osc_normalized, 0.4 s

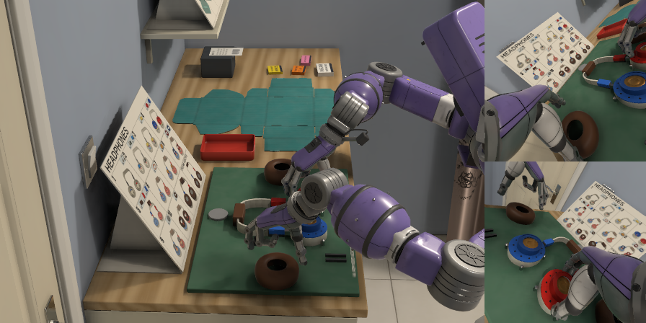R 517 -59 57, 0 1 -100, 93 36 0, 65, tips 15 7 125, 24 86 125, 7 87 125, -10 40 66. L 584 216 80, 3 -1 -100, -89 45 -3, 96, tips 15 12 123, 23 -104 125, 7 -106 125, -10 -41 66. Base. Camera 537 1467 988, 8 -87 -48, -100 -8 -3

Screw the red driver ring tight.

[0.000, 0.003, 0.002, 0.007, -0.008, 0.460, -0.36, 0.000, 0.000, 0.000, 0.000, 0.000, 0.000, 0.000, 0.000, 0.000, 0.000, 0.000, 0.000, 0.000, 0.000, 0.000, 0.000, 0.000, 0.000, -1.00, 0.000, 0.000, 0.000, 0.000, 0.000, 0.000, 0.000, 0.000, 0.000, 0.000, 0.000, 0.000, 0.000, 0.000, 0.000]
